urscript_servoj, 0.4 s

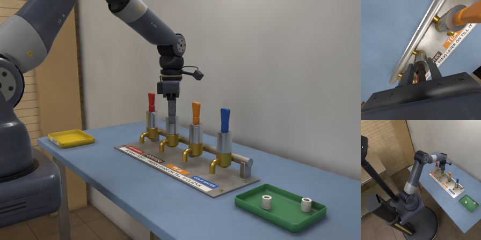R joints -13 50 69 0 60 -127, 586 119 126, 0 -1 -100, -64 -77 0, 38. Torso joints 531. Base. Camera -41 -728 360, 60 77 -22, 79 -61 0
servoj([-0.2260, 0.8751, 1.2127, -0.0074, 1.0521, -2.2186])
rq_move(167)
set_torso([0.531])
set_base([0.000, 0.000, 0.0000])

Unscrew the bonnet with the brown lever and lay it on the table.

servoj([-0.2254, 0.8738, 1.2073, 0.0003, 1.0669, -2.9268])
rq_move(254)
set_base([0.000, 0.000, 0.0001])
